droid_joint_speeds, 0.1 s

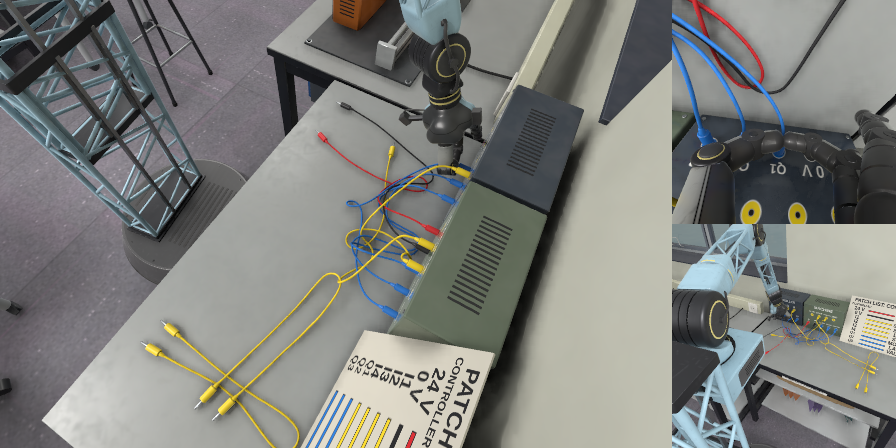R joints -12 75 -4 80 -31 3 -46, 895 113 55, 41 -1 -91, 2 100 -1, 0, tips 0 -12 159, 30 100 174, 0 8 161, -30 100 174. Torso joints 855. Camera 811 -469 712, -15 44 -89, 93 37 3

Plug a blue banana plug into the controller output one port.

[0.02, -0.09, 0.02, 0.07, -0.01, 0.03, -0.01, 0.85, 0.000, -0.046, 0.009, 0.000, 0.037, -0.026, 0.000, 0.059, 0.009, 0.000, 0.000, 0.000, 0.000]
